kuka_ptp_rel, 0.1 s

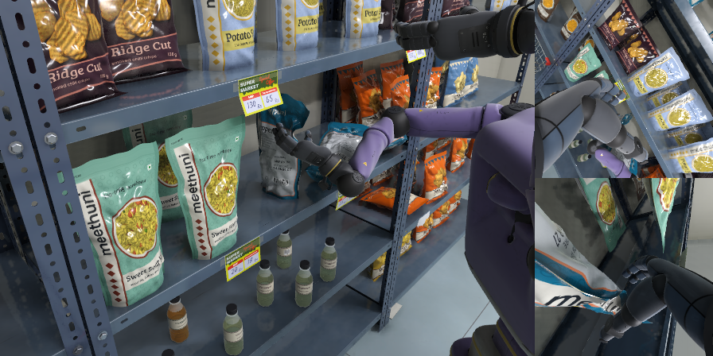R joints 92 30 -103 89 -40 -96 13, 664 -265 1130, 31 -82 48, 81 49 32, 83, tips 17 -12 104, 26 92 107, 7 92 107. L joints 104 26 -24 99 78 -84 123, 472 93 1452, 4 -100 -2, -95 -5 31, 83, tips 17 11 104, 26 -92 107, 7 -92 107. Torso joints 297. Camera 732 795 1547, 0 -89 -46, -100 0 -1

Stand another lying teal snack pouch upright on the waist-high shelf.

R: PTP_REL {A1 -0.21, A2 -0.27, A3 0.34, A4 0.83, A5 0.23, A6 -0.59, A7 -0.42}
R: GRIP(82.1)
